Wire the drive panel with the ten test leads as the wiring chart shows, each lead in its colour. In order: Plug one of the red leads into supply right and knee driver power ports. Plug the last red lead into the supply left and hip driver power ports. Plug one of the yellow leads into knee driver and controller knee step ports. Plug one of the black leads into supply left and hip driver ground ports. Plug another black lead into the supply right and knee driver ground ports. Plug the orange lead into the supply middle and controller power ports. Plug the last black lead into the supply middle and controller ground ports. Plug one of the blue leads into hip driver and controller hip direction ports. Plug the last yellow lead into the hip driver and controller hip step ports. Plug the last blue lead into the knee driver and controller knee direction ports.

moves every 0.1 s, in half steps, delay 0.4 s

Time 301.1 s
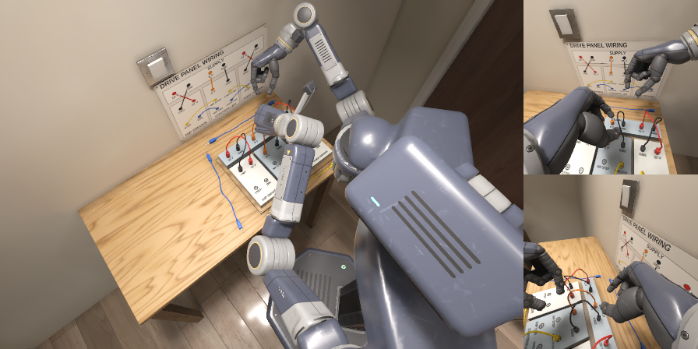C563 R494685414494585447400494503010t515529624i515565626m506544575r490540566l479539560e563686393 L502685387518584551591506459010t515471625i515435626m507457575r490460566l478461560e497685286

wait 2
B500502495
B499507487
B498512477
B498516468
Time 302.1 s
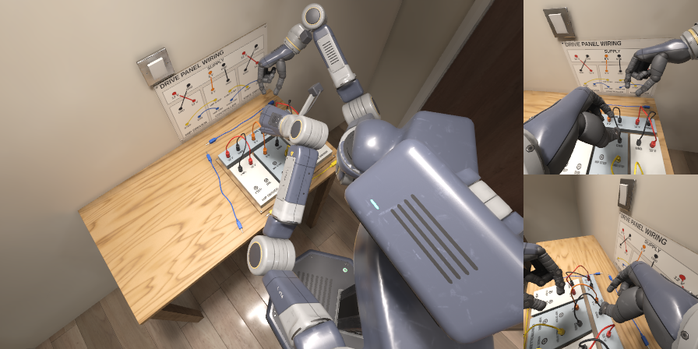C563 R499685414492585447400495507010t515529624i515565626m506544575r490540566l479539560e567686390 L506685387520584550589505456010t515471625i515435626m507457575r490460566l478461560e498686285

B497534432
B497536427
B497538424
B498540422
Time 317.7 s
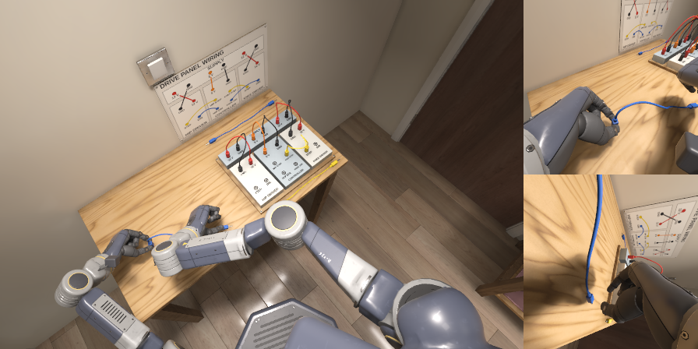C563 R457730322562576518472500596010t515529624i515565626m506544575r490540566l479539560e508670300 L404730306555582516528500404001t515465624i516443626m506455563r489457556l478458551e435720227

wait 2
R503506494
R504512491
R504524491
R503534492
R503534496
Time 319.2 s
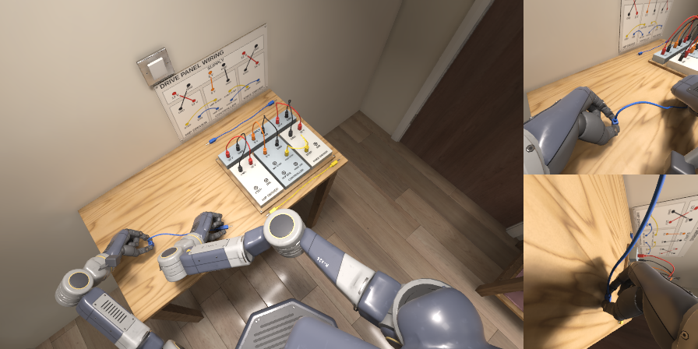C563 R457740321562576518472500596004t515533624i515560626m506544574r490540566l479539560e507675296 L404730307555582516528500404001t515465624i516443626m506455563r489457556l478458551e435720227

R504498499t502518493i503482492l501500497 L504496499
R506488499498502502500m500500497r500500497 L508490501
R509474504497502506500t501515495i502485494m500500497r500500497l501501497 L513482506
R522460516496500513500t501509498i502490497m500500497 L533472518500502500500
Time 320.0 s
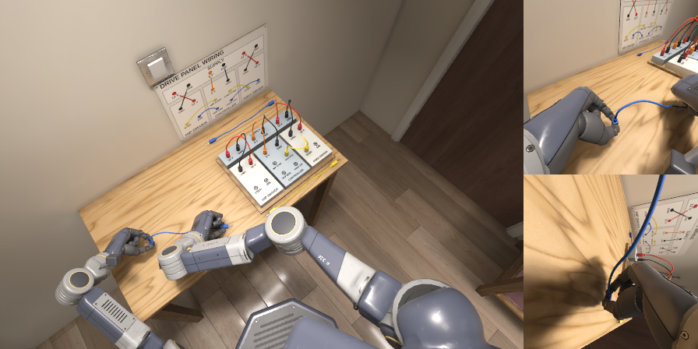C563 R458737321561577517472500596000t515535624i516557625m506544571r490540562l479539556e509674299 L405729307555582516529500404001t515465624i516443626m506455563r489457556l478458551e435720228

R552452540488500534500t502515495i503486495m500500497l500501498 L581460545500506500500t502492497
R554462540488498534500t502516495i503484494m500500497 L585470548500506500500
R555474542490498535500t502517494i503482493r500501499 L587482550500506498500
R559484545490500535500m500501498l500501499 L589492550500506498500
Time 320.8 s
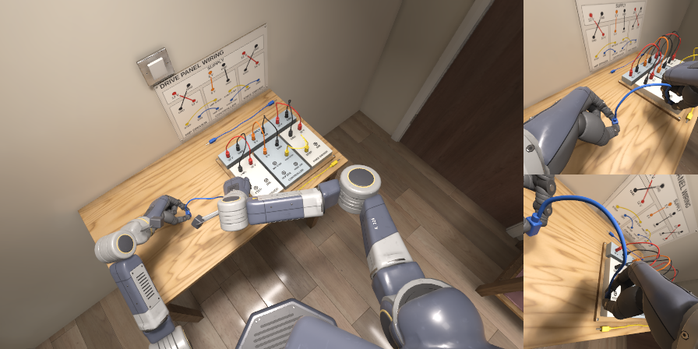C563 R476719337517598505470500595000t515536624i517557626m506544564r490541557l478541552e553671321 L437714326556582511520500402001t516465624i516443626m506455563r489457556l478458551e436718236

R561496545490498535500e590536449 L590502553502506500500t501487496i502513495
R559496545490500535500l500500501e577534447 L590502553502506500500t501485495i502515494
R559498545490500535500e562532446 L591502551502506500500t502484494i503516493
R559498547490500535500e550530448 L589502550500506498500t502483494i503517493r500500499
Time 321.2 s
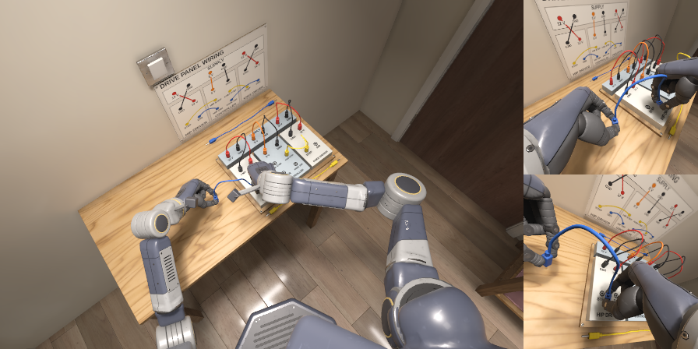C563 R488718348491600496470501595001t515535624i516557625m506545563r490542556l478542551e579677317 L457714338557582508515500401001t516465624i516443626m506455563r489457556l478458551e438716243

R557500545490500533500e537528454 L585504550500506498500m500500499
R547508535493500527500e520526465 L568512539502504500500
R532516524495500519500 L546518527502502500500
R514516511498500512500t501510497i502490497 L522518512
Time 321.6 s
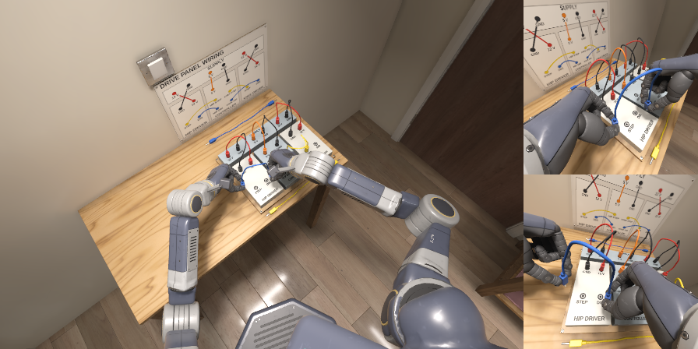C563 R500717358465593488469501595001t515535624i516557625m506545563r490543556l478542551e597684305 L477715350557582506510500400001t515465624i516444626m506455563r489457556l478458551e441712253

R502516500499500504500t500508497i501491497 L506516503t502486496i503514495
L498510498t502488496i502513495
R498502498 Lt501493498i501508497
hold
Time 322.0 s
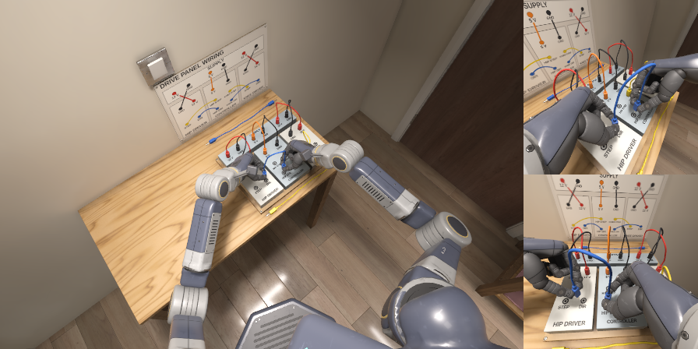C563 R510718366447583482469500595001t515535624i516557625m506545563r490543556l478542552e603690297 L493718359557582503506500400000t515465624i516444626m506455563r490457556l478458551e445708261

Lm500500501
Lt501492498i501508498
hold
R497498495
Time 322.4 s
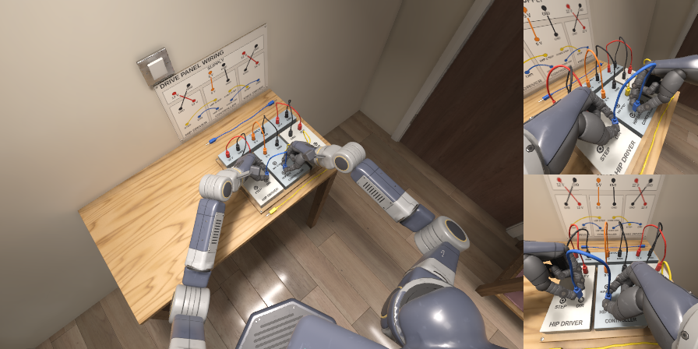C563 R510721366445582482469500595001t515534624i516557625m506545563r490543556l478542552e602692296 L494721359557582504506500400001t516465624i516443626m506455562r490457556l478458551e446708261

L497498495
R496498497
hold
hold
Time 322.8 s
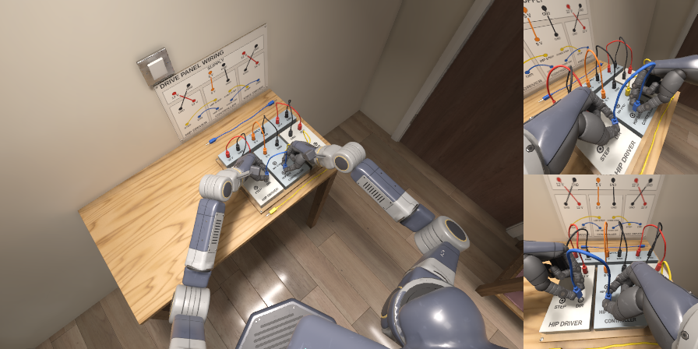C563 R510721366445582482469500595001t515534624i516557625m506545563r490543556l478542552e602692296 L494720359557582504506500400001t516465624i516443626m506455563r490457556l478458551e446708261

hold
hold
hold
R498502498500498498500 L498500498504500503500
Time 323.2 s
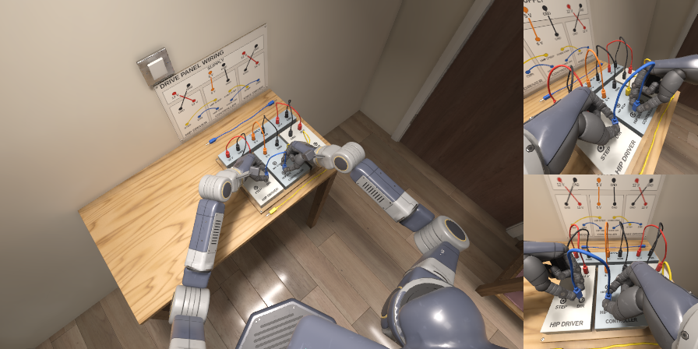C563 R510721366445582482469500595001t515534624i516557625m506545563r490543556l478542552e602692296 L493720359557582504506500400001t516466624i516443626m506455563r490457556l478458551e446708260

R496504497 L498502498505500505500
R496506497503500496500 L498504498505500507500
R498510498 L498508498507500507500
R498510498500500498500 L498510498
R498510498 L496510497
R498508498 L498508498
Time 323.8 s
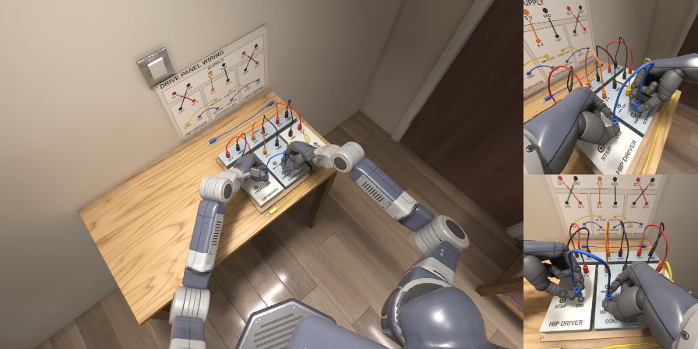C563 R510721366446582482468500595001t515534624i516557625m506545563r490543556l478542552e602692296 L493721359556583505506502400001t516466624i516443626m506455563r490457556l478458551e446709260

R498506498 L498506498
hold
hold
Rt501510498i502490497
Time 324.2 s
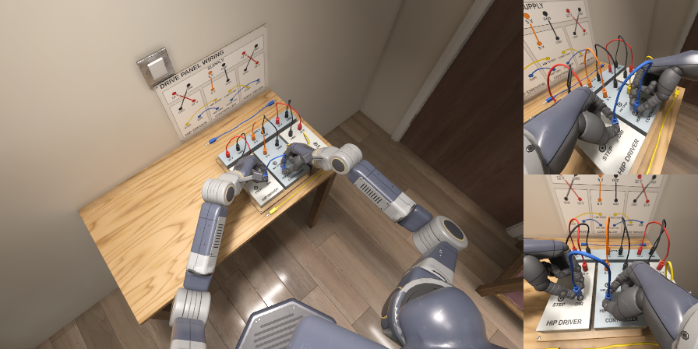C563 R510724366448583483468500595001t515534624i516557625m506545563r490543556l478542552e601692296 L493723359553584508506505400001t516466624i516443626m506455563r490457556l478458551e446710259

Rt501512497i502488496l501500499
Rt502517495i503484494l501500500 Lt501490497i502511496m500500501r500500501
Rt503528488i505473486r500500501l501499501 Lt501484494i503517493l500500501
Rt506541478i509461475l500499501 Lt502480492i504520491
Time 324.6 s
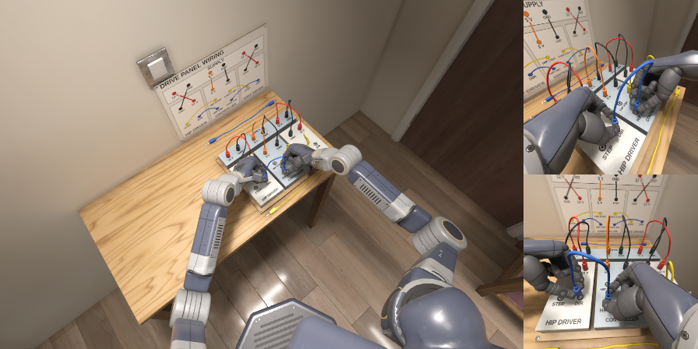C563 R510724366448583483468500595001t515534624i516557625m506545563r490543556l478542552e601693296 L493724359553584508506505400001t516465624i516443626m506455563r490457556l478458551e446710258

Rt506542476i508460473 Lt502479492m500500499l501500500
Rr500500499l500500499 Li504520491r500499499l500500499
R500504498m500500499 L500502498
R500508498i509459473 L500508498
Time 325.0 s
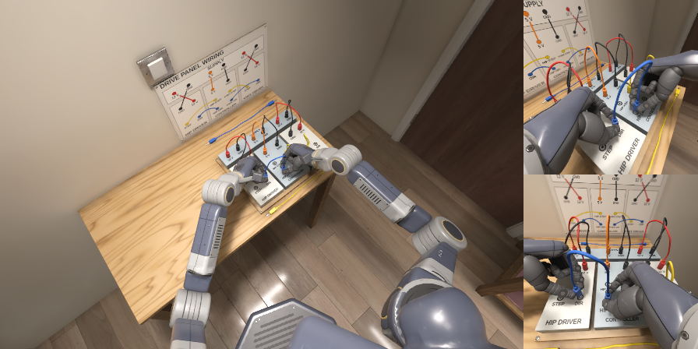C563 R510724366448583483468500595001t515535624i516557626m506545563r490543556l478542551e601693296 L493724359553584508506505400001t516465624i516443626m506455564r490457556l478458551e446710258

R500514498 L499516496
R501522496 L499524496t503475490i505524489
R503526496 L499530496t503471488i506528486
R505528495 L499530494t504467485i507532483
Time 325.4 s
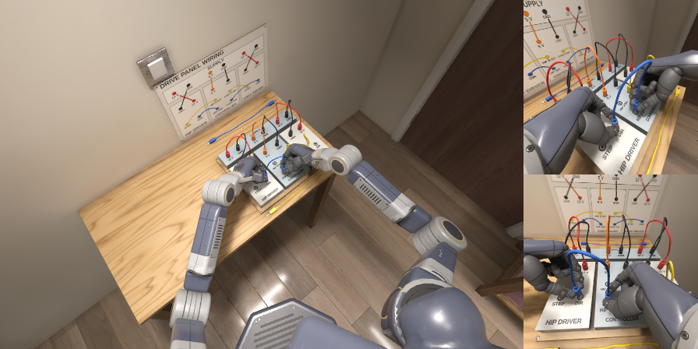C563 R510724366448583483468500595000t515537624i517556625m506545563r490543557l478541552e601693296 L493724359553584508506505400000t515465624i516444625m506455563r490457557l478458551e446710258

R503532494e501506496 L499534494t504464482i508535479
R502528498 L499536494t504461478i509539475
R503526496 Lt503460477i509541473
L501526494
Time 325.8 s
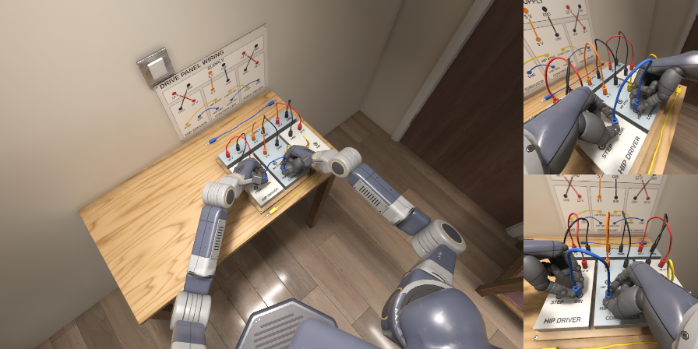C563 R510726366447583483469499595000t515538623i516557626m506545563r490542556l478541551e601694295 L493726359554584509506506400000t516464624i516444625m506455563r490457556l478458551e446711257

hold
hold
R500510498 L500510498
R498498498 L500498498
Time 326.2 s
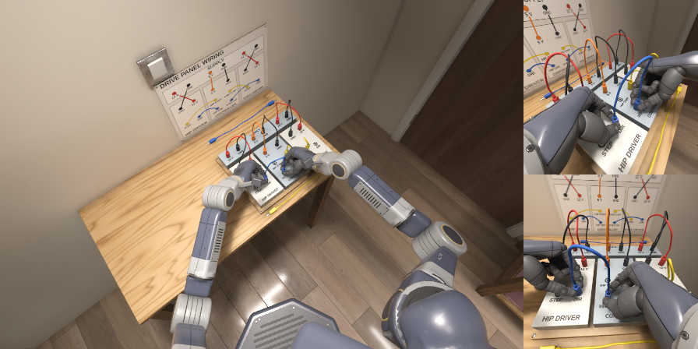C563 R510728366446583484468498595000t516539623i516558626m506545563r490542556l478541551e601695294 L493728359554584510506507400000t519462623i516443626m506455563r490457556l478458551e447712256

R498496498 L500494500
Rt505537479i509458474 Lt502471485i507534481
Rt504528487i507466482m500500502r500500502l501500501 Lt501489496i502513496
R500498498t501508497i502486494m500499504r500499504l501499503 Lt501500500i500499500
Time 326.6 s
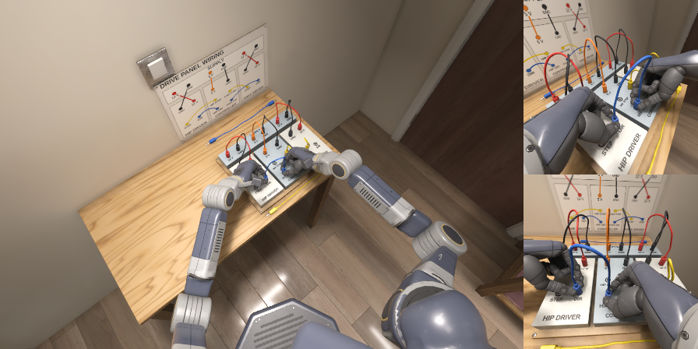C563 R510728366447583483468499595000t516539623i516559626m506545563r490542556l478541551e601695294 L493728359554584509506506400000t519462623i516442626m506455563r490457556l478458551e447712256

Rt500494501i500502499m500498509r500499506l500499505 L499496496t500502500i500497500
Rt500492501i500504500m500499506r500499504l500499504 Lt500502500i500497500
Rt500491501i500504500 Lt500503499i500497499
Rt500494501i499503500m500500502r500500502l500500502 Lt499504500i500497499m500502503r500502503l501502502
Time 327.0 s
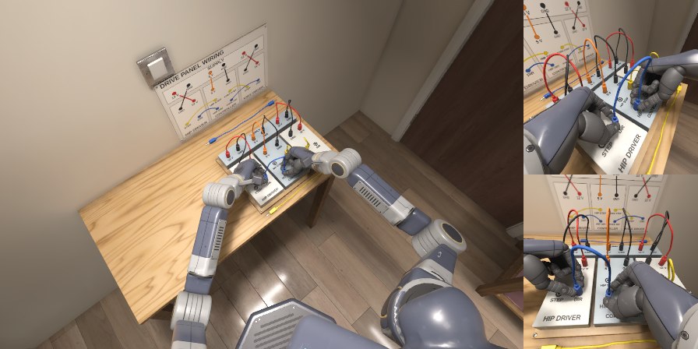C563 R510728366447583483468500595000t515539623i516559626m506545563r490542557l478541552e601694295 L493727359553584508506505400000t518463624i516442626m506455563r490457556l478458551e447711257

Rt500499501i499501500m500500502 Lt498504501i500498500m500501507r500501503l500501503
Rt500501500m500500502r500500502l500500502 Li499500500m500501505r500501505l501502506
R500496498i500499500m500500502r500500502 Lt498501501m500500504r500501503l501501504
R504490499t500499500i500501500m500500502 L496496497t498502500i499499500m500500502r500503504l501500502
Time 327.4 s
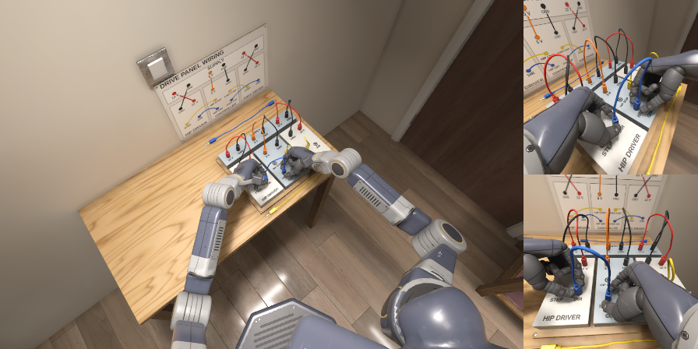C563 R510728366448583483468500595006t515532624i516563626m506543570r490541562l478540556e602694295 L493727359553584508506505400003t518465624i516438626m506455563r490457556l478458551e446711257

R514474502t500498500l501500501 L491484496t499502500m500500502r500502504l500500502
R522458504r500499501 L483470495m500500502r500501504l501501502
R524440504e517470509 L477456494m500500502r500500502l501501503
R518424503r500499501l500499501e517460517 L475440493m500500502r500499502l500500502
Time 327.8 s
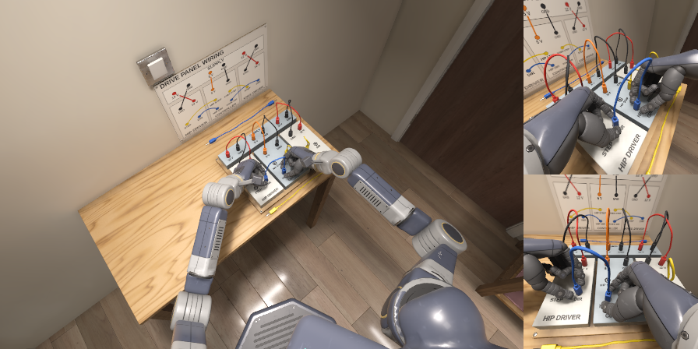C563 R510727366448583483468500595008t515531624i515564626m507543573r490541564l478540558e602694294 L493727359553584508506505400007t516469625i515437626m507457569r490459561l478461556e446711257

R508410501e514454523 L483424495m500500502l500500501
R502402498e507452528 L491412496m500500502
R498418498e504458523 L496404497
R498444498 L498406498m499499502
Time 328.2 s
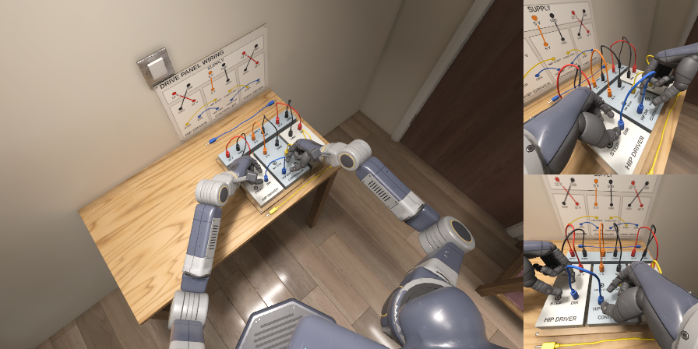C563 R515716367448583483468500595010t515529625i515565626m507543574r490540566l479540559e604690295 L489719358553584508506505400010t515471625i515435626m507457571r490460565l479461559e445710258

R499470496 L500424498e488462534
L500450498
R498498498 L498474498
hold
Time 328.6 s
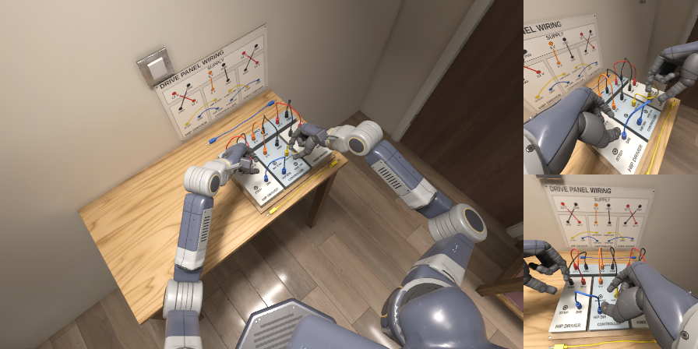C563 R516700367448584483469500595010t515529624i515565626m507543574r490540566l478539560e607680300 L487703358553584508506505400010t515471625i515435626m507457573r490460566l479461560e442704264

hold
hold
hold
B499499500
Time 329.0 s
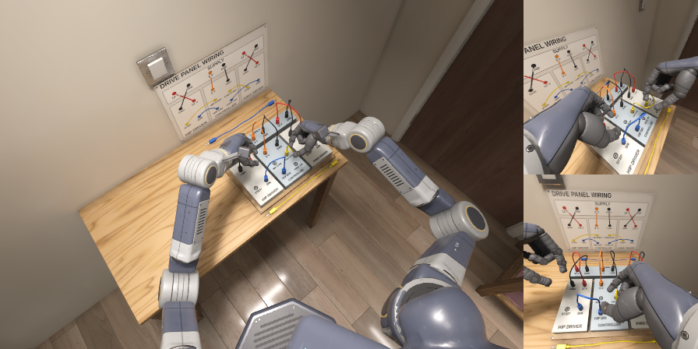C563 R516696367448583483468500595010t515529624i515565626m507543574r490540566l478539560e607679301 L487691358553584508506505400010t515471625i515435626m506456574r490460566l479461560e441698269

B494494500
B484485499
B473475498
B464467498
B460463498
L505498497 B459462498
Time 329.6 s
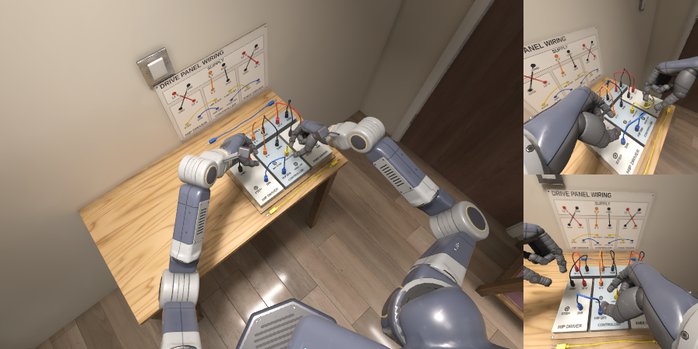C563 R516696367448584482468500595010t515529624i515565626m507543574r490540566l478539560e608679300 L487691358553584507506505400010t515471625i515435626m506456574r490460566l479461560e442698269

B463465498
B470472499
B480482499
B491492500
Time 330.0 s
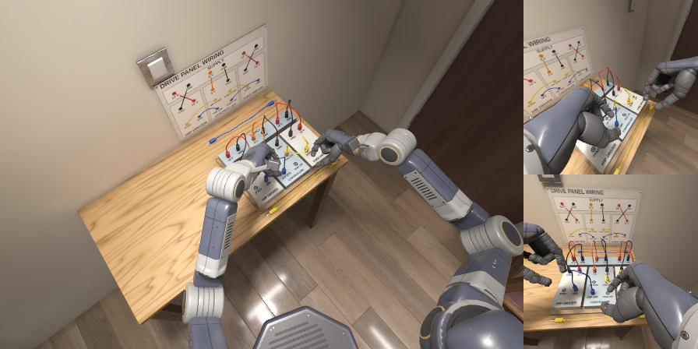C563 R532696358448583483469500595010t515529624i515565626m507543574r490540566l478539560e626679290 L503691349553584507506505400010t515471625i515435626m506456574r490460566l479461560e459698260

hold
hold
hold
hold
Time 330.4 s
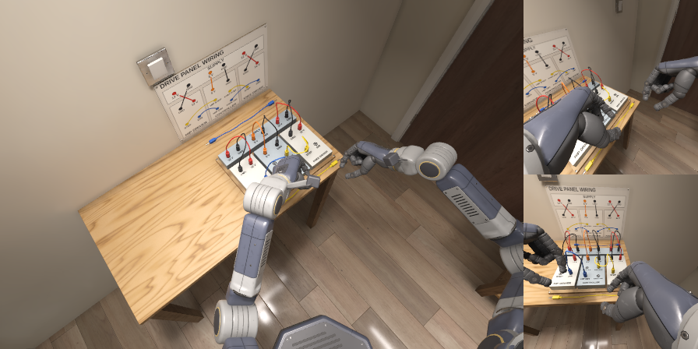C563 R553696348447583483469500595010t515529624i515565626m507543574r490540566l478539560e642679282 L524691339553585507505505400010t515471625i515435626m506456574r490460566l479461560e476698251

hold
hold
hold
hold
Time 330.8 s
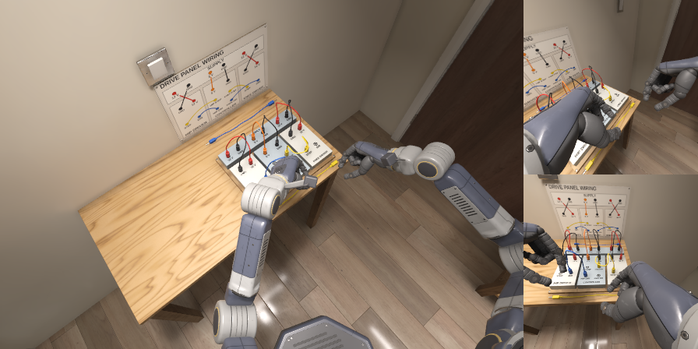C563 R551697349448584483469500595010t515529624i515565626m507543574r490540566l478539560e643679281 L522691340554584507505505400010t515471625i515435626m506456574r490460566l479461560e476698251

hold
L499502496501502504500t500503500i500498500
L495506495505506509500t500510500i500491500
L491514494507510516500
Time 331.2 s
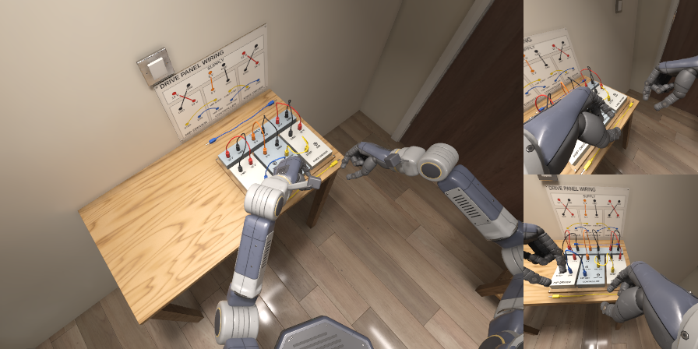C563 R553696348447583483469500595010t515529624i515565626m507543574r490540566l478539560e643679281 L524691339553584507505505400010t515471625i515435626m506456574r490460566l479461560e476698251

L487522494509512520500
L485526493510516524500
L483528493512518526500
L481528493513518529500
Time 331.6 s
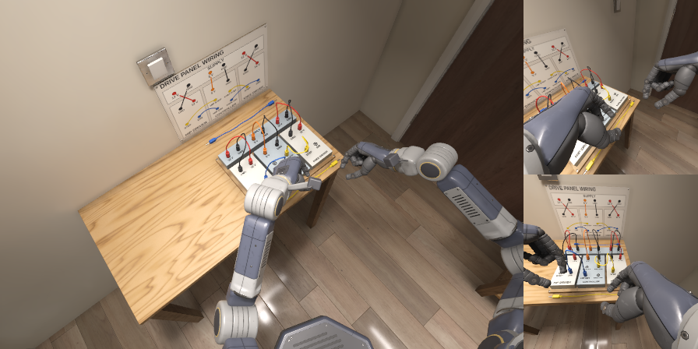C563 R552696348447583483469500595010t515529624i515565626m507543574r490540566l478539560e643679281 L523692339551586507503507400015t515474625i515433626m506456575r490460566l479461560e476698251

L483528491513518529500
L483530491511518528500
L483530491511518528500
L483530491513518529500
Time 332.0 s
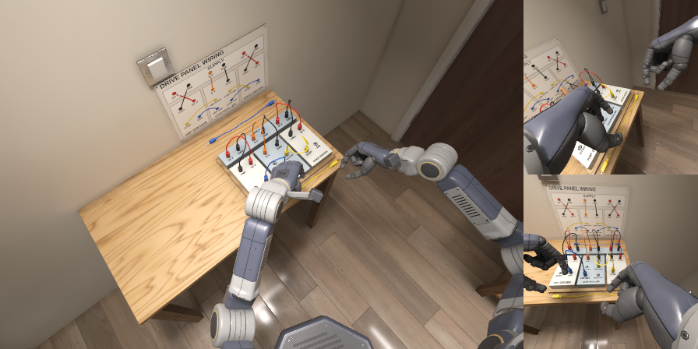C563 R552696348447583483469500595010t515529624i515565626m507543574r490540566l478539560e643679281 L520697338538592508492512401025t515481625i515426626m506456575r490460566l479461560e474700249

L483530491513518529500
L483532493511518528500
L483532493511518528500
L483530491513518529500
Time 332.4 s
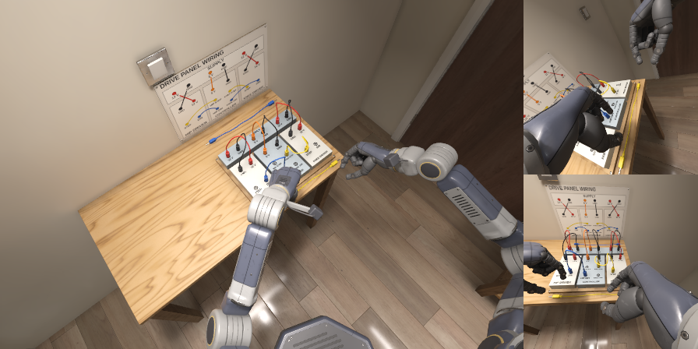C563 R552696348447583483469500595010t515529624i515565626m507543574r490540566l478539560e643679281 L515705337516598514473518406025t515481625i515426626m506456575r490460566l479461560e472702246

L484532489511518528500
L481532491511518528500
L481532491511518528500
L483532491514518527500
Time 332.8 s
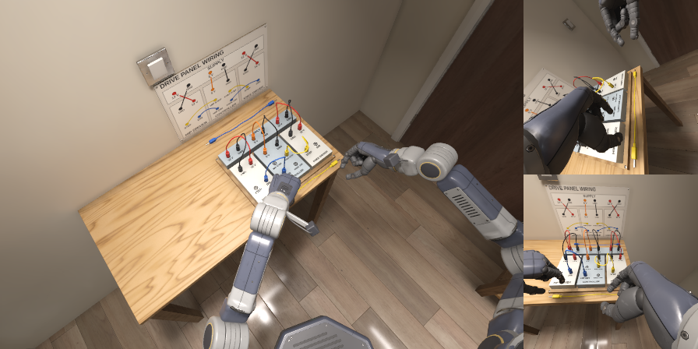C563 R552696348447583483469500595010t515529624i515565626m507543574r490540566l478539560e643679281 L510712336496597522456518412025t515481625i515426626m506456575r490460566l479461560e470704242

L481532491514518527500
L481532491511518528500e488510476
L483532491511516528500e488508476
L483530491512516526500e494512475
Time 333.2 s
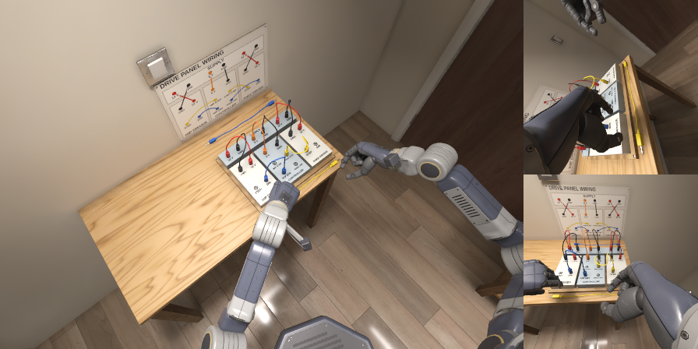C563 R552696348447583483469500595010t515529624i515565626m507543574r490540566l478539560e643679281 L506719335479592532440514421025t515481625i515426626m506456575r490460566l479461560e468708236

L485526493510514522500e498512475
L489520494507510518500
L493512495504506511500
L494506497503504505500
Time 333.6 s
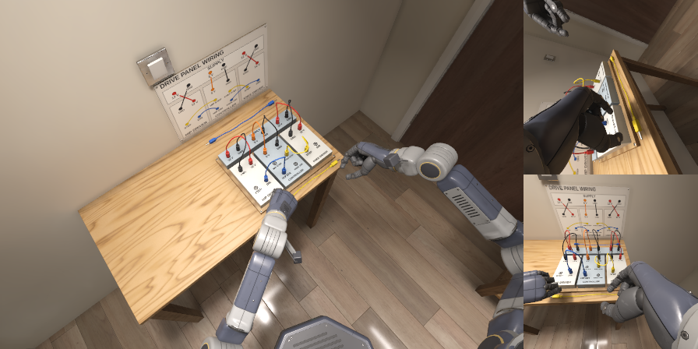C563 R552696348447583483469500595010t515529624i515565626m507543574r490540566l478539560e643679281 L502725334467584543429508430025t515481625i515426626m506456575r490460566l479461560e466711230

hold
hold
L500498498
hold
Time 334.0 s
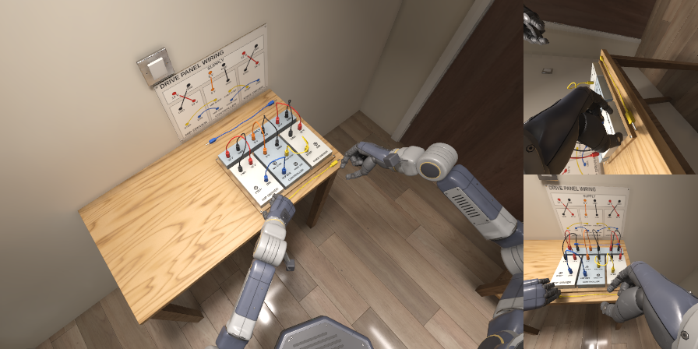C563 R552696348447583483469500595010t515529624i515565626m507543574r490540566l478539560e643679281 L499730333459575552422500437025t515481625i515426626m506456575r490460566l479461560e466713226

hold
L498508498
L498518498
L500526498498498500500
L499528496
L490522490
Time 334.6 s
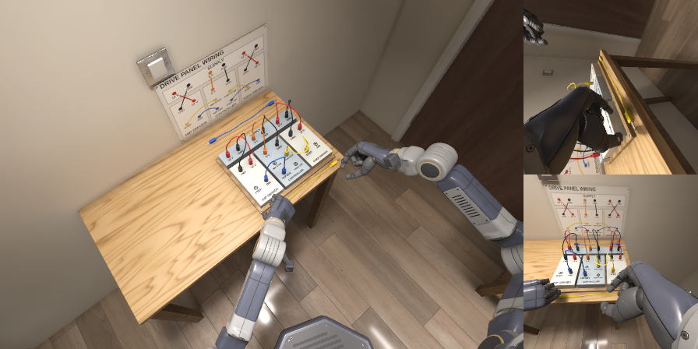C563 R552696348447583483469500595010t515529624i515565626m507543574r490540566l478539560e643679281 L499731333459574553421500438025t515481625i515426626m506456575r490460566l479461560e466713225

L479514482
L468506472
L458504464
L450502461i500502499
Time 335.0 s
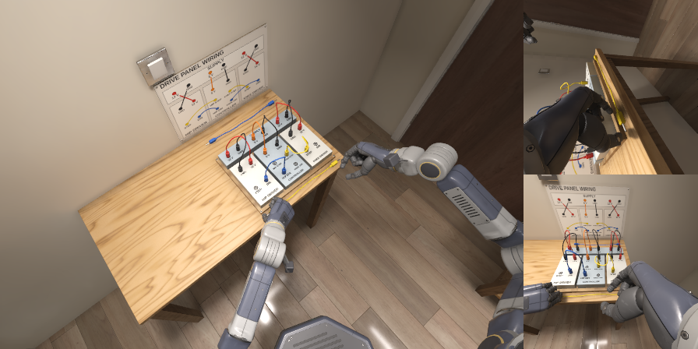C563 R552696348447583483469500595010t515529624i515565626m507543574r490540566l478539560e643679281 L499736333458575552422500437025t515481625i515426626m506456575r490460566l479461560e467714224

L448502460
L450502459i501503499
L450502459e503508458
L454498461
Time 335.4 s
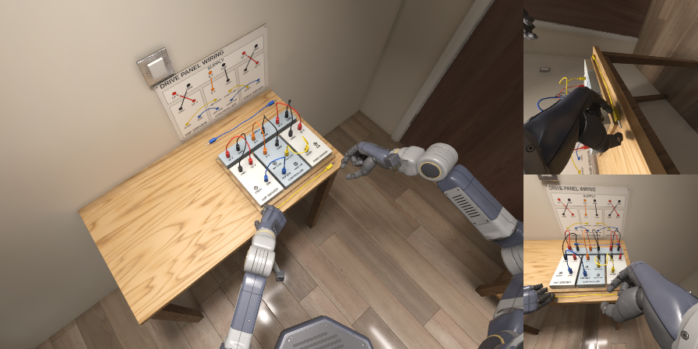C563 R552696348447583483469500595010t515529624i515565626m507543574r490540566l478539560e643679281 L491738327459574552422501438026t515481625i514424626m506456575r490460566l479461560e467717216

L457494466
L470480476500498502500i500502500
L484468487500494502500t500496500i500503501
L497472495500484502500t500495500i500509501
